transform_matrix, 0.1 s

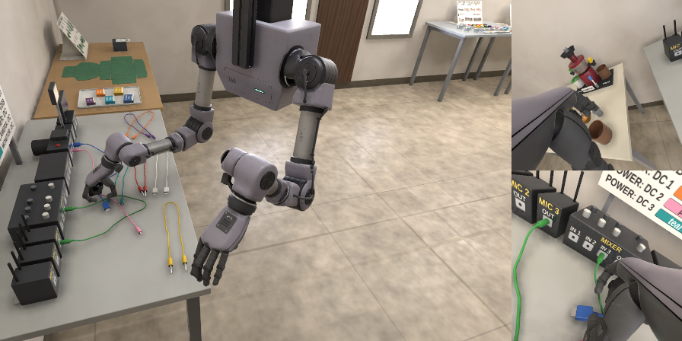R 487 -315 41, -2 13 -99, 85 -52 -8, 18, tips 16 23 108, 23 70 110, 5 44 74, -11 40 66, -27 38 59. L 522 321 262, 0 0 -100, -100 0 0, 96, tips 15 12 123, 26 -106 124, 5 -106 125, -16 -106 122, -40 -102 103. Base. Camera 902 721 897, -64 -51 -57, -66 75 6
right matrix: 0.530 0.848 -0.016 0.487 0.842 -0.523 0.131 -0.315 0.103 -0.083 -0.991 0.041; gripper: 0.018; thumb: 0.016 0.023 0.108; index: 0.023 0.070 0.110; middle: 0.005 0.044 0.074; ring: -0.011 0.040 0.066; little: -0.027 0.038 0.059
left matrix: 0.000 -1.000 0.000 0.522 -1.000 0.000 0.000 0.321 0.000 0.000 -1.000 0.262; gripper: 0.096; thumb: 0.015 0.012 0.123; index: 0.026 -0.106 0.124; middle: 0.005 -0.106 0.125; ring: -0.016 -0.106 0.122; little: -0.040 -0.102 0.103
base: 0.000 0.000 0.000

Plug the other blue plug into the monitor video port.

right matrix: 0.531 0.847 -0.013 0.486 0.841 -0.525 0.132 -0.315 0.105 -0.081 -0.991 0.035; index: 0.023 0.069 0.110
left matrix: 0.001 -1.000 0.000 0.522 -1.000 -0.001 0.000 0.321 0.000 0.000 -1.000 0.262; index: 0.026 -0.105 0.124
